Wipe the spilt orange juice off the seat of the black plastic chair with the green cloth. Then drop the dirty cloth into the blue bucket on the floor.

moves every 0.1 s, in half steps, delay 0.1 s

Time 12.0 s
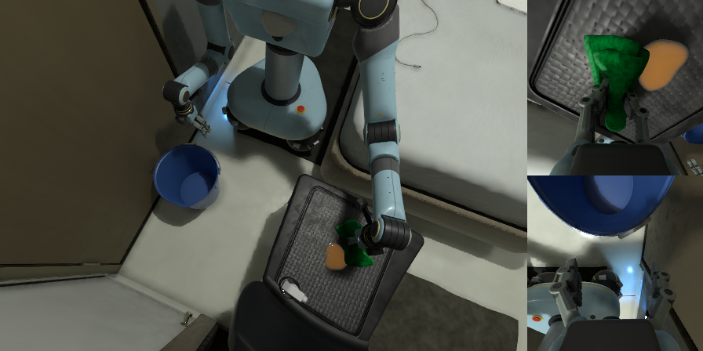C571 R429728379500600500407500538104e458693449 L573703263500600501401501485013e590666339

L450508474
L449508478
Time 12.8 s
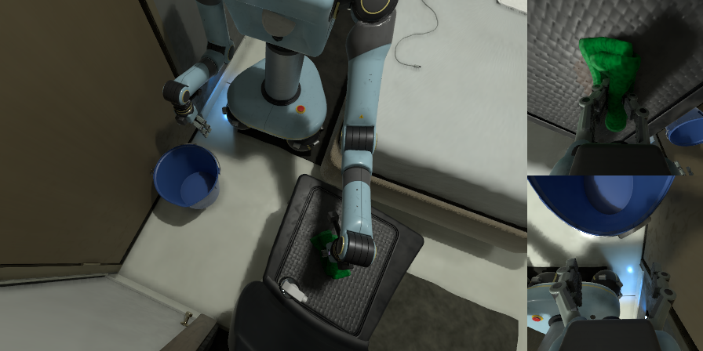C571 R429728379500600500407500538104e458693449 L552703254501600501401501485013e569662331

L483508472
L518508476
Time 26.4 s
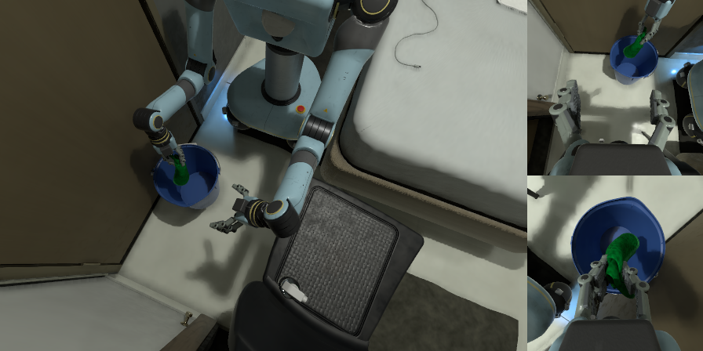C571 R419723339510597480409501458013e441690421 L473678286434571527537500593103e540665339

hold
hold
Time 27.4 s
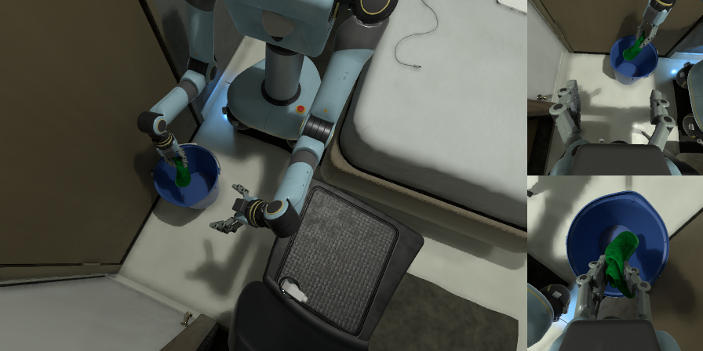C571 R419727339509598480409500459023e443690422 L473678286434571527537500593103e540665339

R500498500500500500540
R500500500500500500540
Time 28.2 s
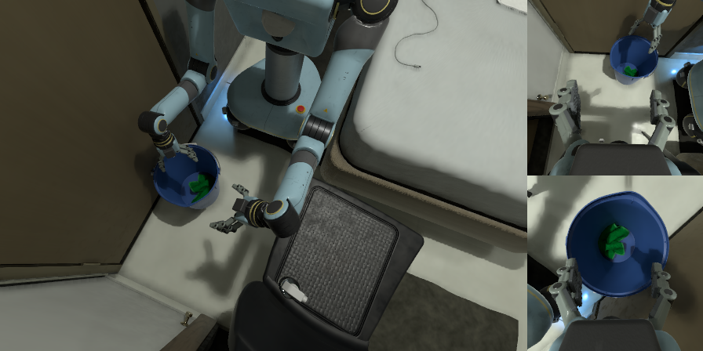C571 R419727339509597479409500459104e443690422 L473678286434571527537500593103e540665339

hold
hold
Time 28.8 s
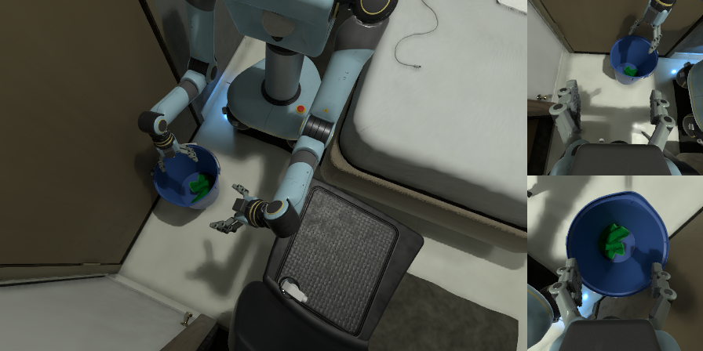C571 R419727339509597480409500459104e443690422 L473678286434571527537500593103e540665339

R492400509
R494394514
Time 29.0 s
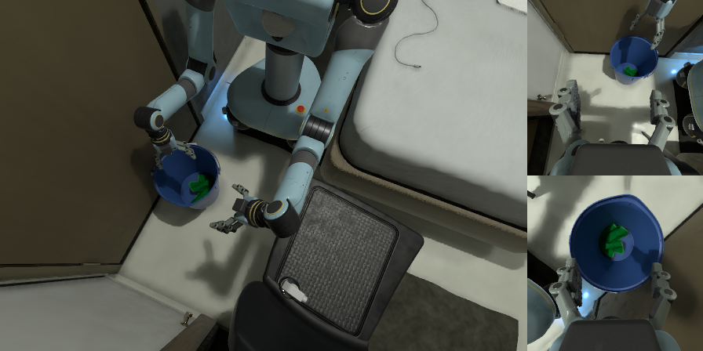C571 R418719339509597479409499459104e442690422 L473678286434571527537500593103e540665339

R497420514501500499500
R499460507
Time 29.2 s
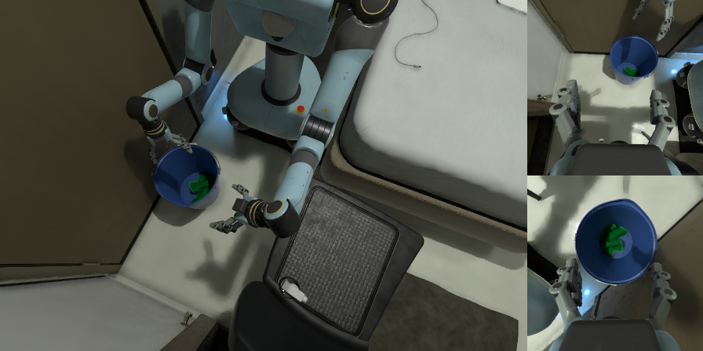C571 R418709341508597479409499459104e439689420 L473678286434571527537500593103e540665339

hold
hold
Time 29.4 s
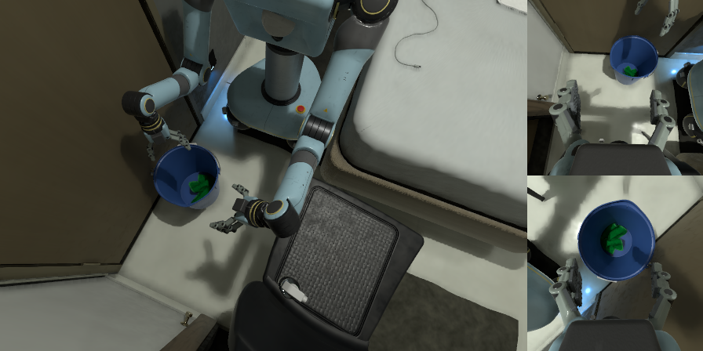C571 R418706341509597480409500459104e437688419 L473678286434571527537500593103e540665339

R501498501
hold
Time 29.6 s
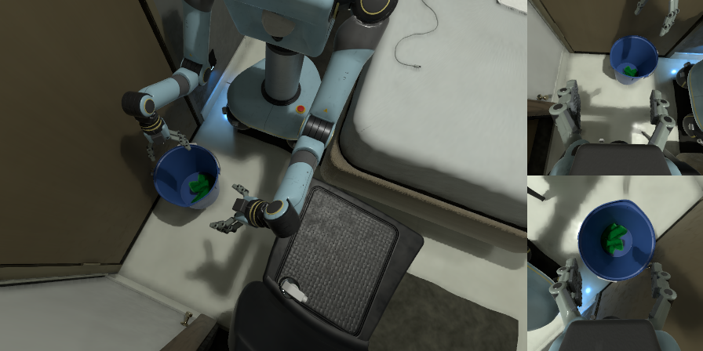C571 R418706341509597480409500459104e437688419 L473678286434571527537500593103e540665339

hold
hold
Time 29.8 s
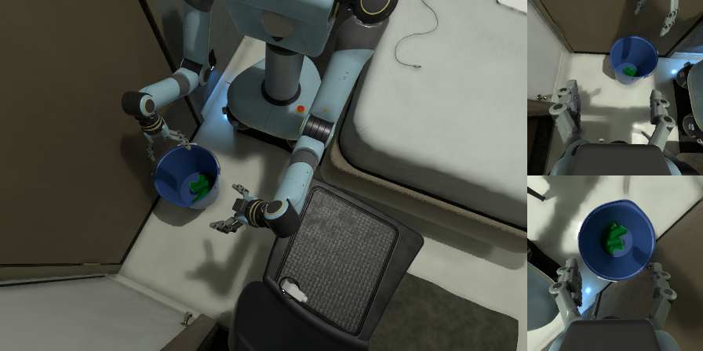C571 R418706341509597480409500459104e437688419 L473678286434571527537500593103e540665339

hold
hold
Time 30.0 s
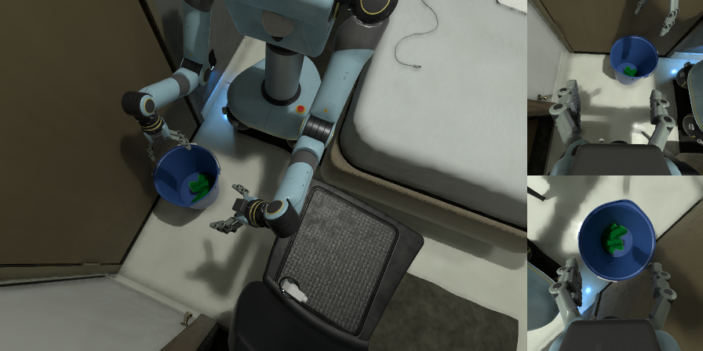C571 R418706342509598480409500459104e437688419 L473678286434571527537500593103e540665339

hold
hold
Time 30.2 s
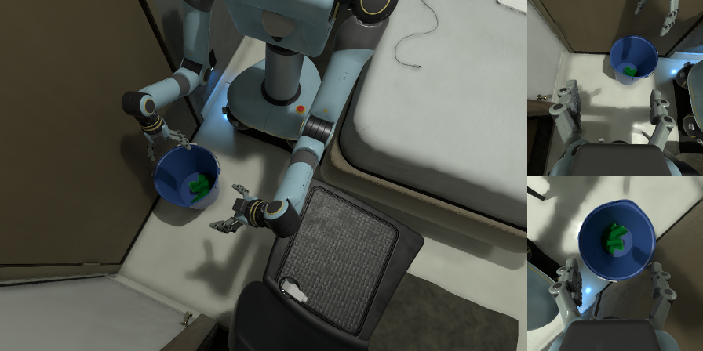C571 R418706342509598480409500459104e437688419 L473678286434571527537500593103e540665339

hold
hold
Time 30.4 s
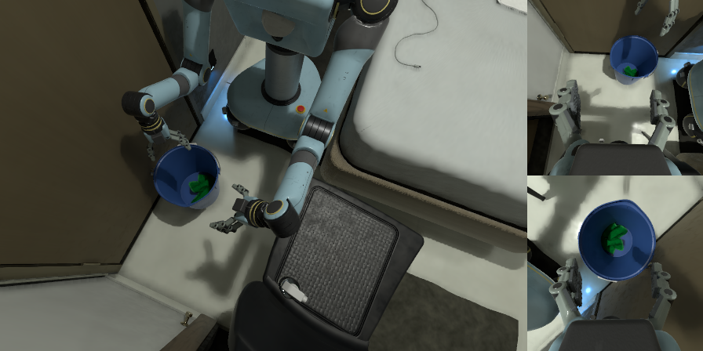C571 R418706342509598480409500459104e437688419 L473678286434571527537500593103e540665339

hold
hold
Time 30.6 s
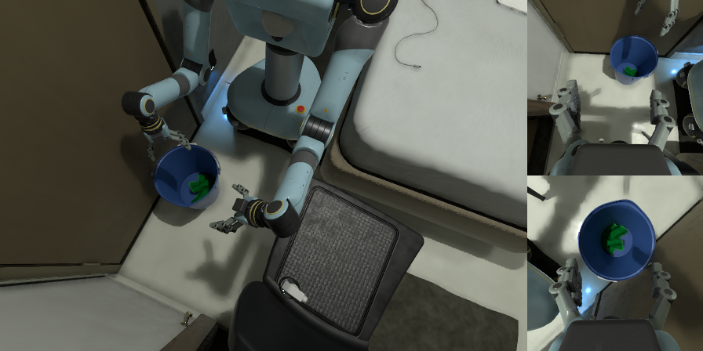C571 R418706342509598480409500459104e437688419 L473678286434571527537500593103e540665339

hold
hold
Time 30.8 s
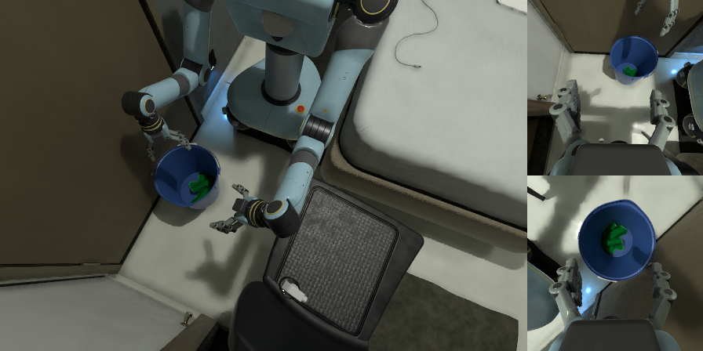C571 R418706342509598480409500459104e437688419 L473678286434571527537500593103e540665339

done
